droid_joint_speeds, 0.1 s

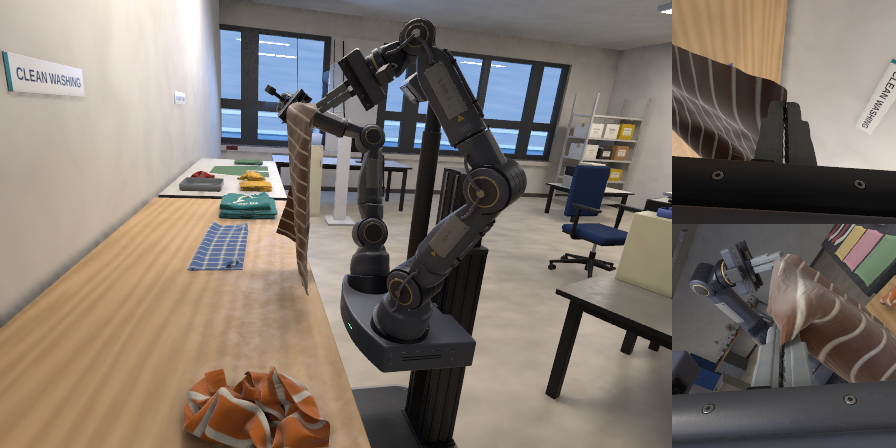R joints 3 -1 2 71 70 103 160, 331 -143 1330, -8 100 -5, 61 1 -79, 2. L joints -56 -15 -1 65 -33 91 -66, 318 185 1337, 74 -34 -58, 61 0 79, 2. Torso joints 378. Base. Camera 457 1007 1318, -21 -94 -28, -98 20 7

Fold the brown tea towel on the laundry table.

[-0.01, 0.00, 0.01, 0.00, -0.01, -0.02, 0.00, 1.00, 0.00, -0.01, -0.01, 0.00, 0.01, 0.00, -0.01, 1.00, 0.000, 0.002, -0.070, 0.00]
